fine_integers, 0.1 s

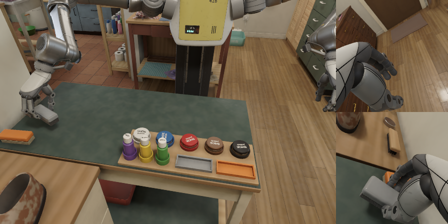R 589 -604 881, 2 -1 -100, 84 -54 2, 35, tips 15 26 133, 26 77 135, 7 77 135, -12 47 60. L 565 400 922, 0 0 -100, -100 -9 0, 42, tips 14 -21 135, 25 -80 135, 7 -80 135, -12 -81 131. Base. Camera 1193 -137 1376, -78 -2 -63, -2 100 0
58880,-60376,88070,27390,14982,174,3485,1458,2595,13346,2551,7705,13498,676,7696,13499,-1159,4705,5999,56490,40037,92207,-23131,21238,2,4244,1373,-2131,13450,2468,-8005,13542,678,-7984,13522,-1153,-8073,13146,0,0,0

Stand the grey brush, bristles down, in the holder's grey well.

59568,-55687,88665,26997,15699,170,1995,1458,4395,12948,2458,6793,13314,601,6797,13263,-1162,4713,6002,56472,40018,92233,-23137,21239,-11,4261,1335,-2115,13447,2463,-7953,13538,674,-7968,13517,-1150,-8135,13142,3,1,0
